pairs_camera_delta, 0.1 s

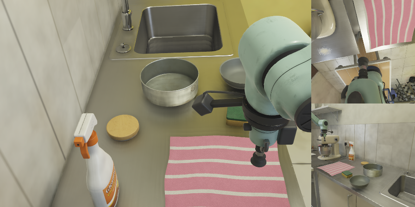R 166 93 530, 9 76 64, 7 -64 76, 40. Camera 710, -8 -76 -64

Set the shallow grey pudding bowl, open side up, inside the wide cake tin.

position x=+9 y=-21 z=+41 rotation rx=+0.1 ry=+0.0 rz=+0.1
